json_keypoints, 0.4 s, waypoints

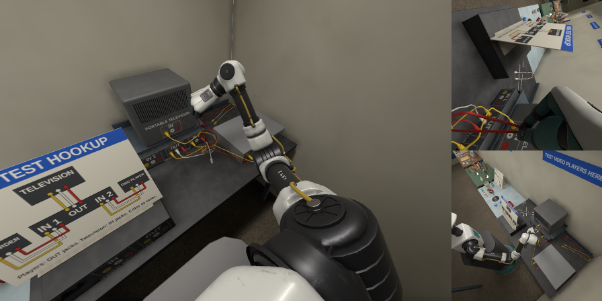R 561 -302 306, 55 3 -83, -7 100 0, 0, tips 15 43 125, 17 52 126, 7 45 63, -10 43 56, -22 42 51. Base. Head -38 45. Camera 68 -55 668, 53 -43 -73, -62 -79 1
{"arm": {"points": [495.2, -306.2, 405.7, 562.0, -312.0, 305.6, 560.6, -292.1, 305.6], "thumb": [15.1, 42.9, 125.4], "index": [16.7, 51.9, 125.7], "middle": [6.6, 45.2, 62.6], "ring": [-10.4, 43.3, 55.7], "little": [-21.8, 41.8, 51.2]}, "base": [0.0, 0.0, 0.000], "head": [-0.667, 0.790]}

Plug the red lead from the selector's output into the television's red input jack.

{"arm": {"points": [501.4, -295.8, 404.5, 566.9, -302.0, 303.6, 565.7, -282.0, 303.6], "thumb": [16.8, 63.0, 117.7], "index": [20.4, 31.3, 116.7], "middle": [6.6, 44.9, 63.2], "ring": [-10.7, 43.7, 55.4], "little": [-21.1, 40.9, 51.6]}, "base": [0.1, 0.0, -0.001]}
